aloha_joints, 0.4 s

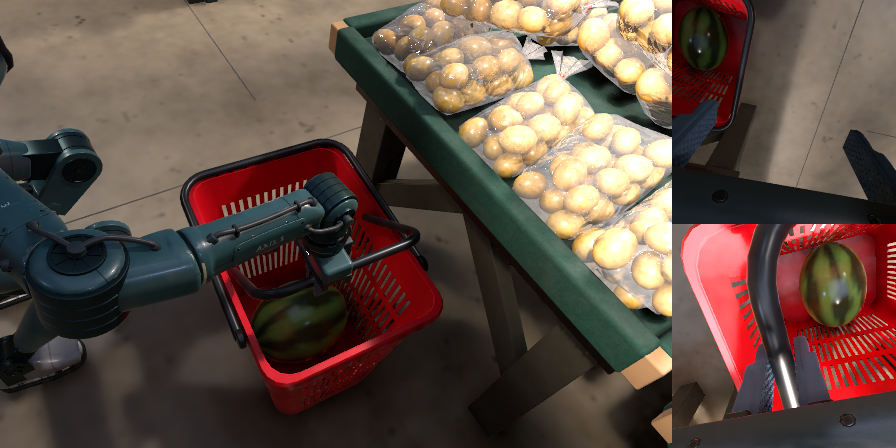R joints 93 71 -104 79 93 -79 11, 466 -493 571, 0 0 -100, 6 100 0, 18. L joints 104 3 -69 65 95 -115 65, 481 -8 839, 0 0 -100, 0 100 0, 110. Torso joints 58. Camera 222 -820 1271, 38 47 -79, 86 -50 11
[1.820, 0.060, -1.208, 1.135, 1.650, -2.014, 1.140, 1.00, 1.618, 1.231, -1.810, 1.382, 1.622, -1.384, 0.200, 0.16, 0.058]

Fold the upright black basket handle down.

[1.820, 0.061, -1.207, 1.135, 1.650, -2.014, 1.140, 1.00, 1.564, 1.225, -1.814, 1.315, 1.628, -1.328, 0.139, 0.14, 0.059]
